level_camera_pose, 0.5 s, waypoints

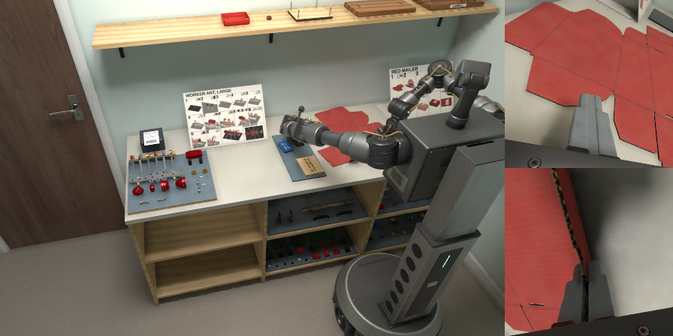R 647 1184 1492, -14 95 27, 42 31 -86, 3. L 349 1175 1678, 78 40 47, 56 -14 -82, 0. Base. Camera 2037, 0 66 75, 100 0 0
R662796623486595527542531414003 L587794669578540547556486418000 B500500500

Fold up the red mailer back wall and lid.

R662796623486595527542530414000 L586796671581536545549500413000
